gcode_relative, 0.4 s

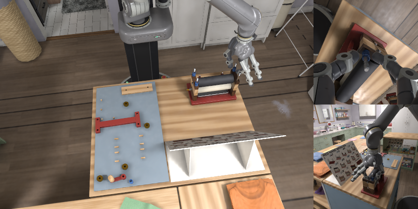R 424 439 162, 3 1 -100, 87 50 3, 25, tips 0 -25 176, 30 124 157, 0 23 178, -30 124 157. Base. Camera 1158 -5 1055, -54 4 -84, 13 99 -4

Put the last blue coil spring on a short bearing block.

G91 G1 X-0.3 Y-0.5 Z35.7 A0.0 B0.0 C0.0 S25.4
